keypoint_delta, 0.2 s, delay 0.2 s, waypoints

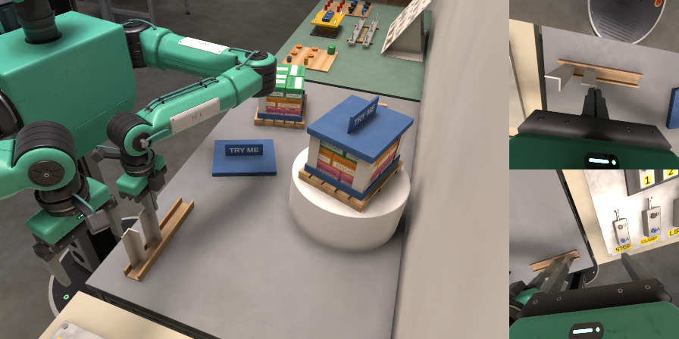R -272 519 382, 0 100 -1, -50 -1 -86, 103. L -238 639 597, 1 100 -1, 37 0 93, 2. Base. Camera 778, 0 66 75, 100 0 0

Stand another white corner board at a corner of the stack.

R500500500499499501501500500 L532458531497500497500500505 B500499500
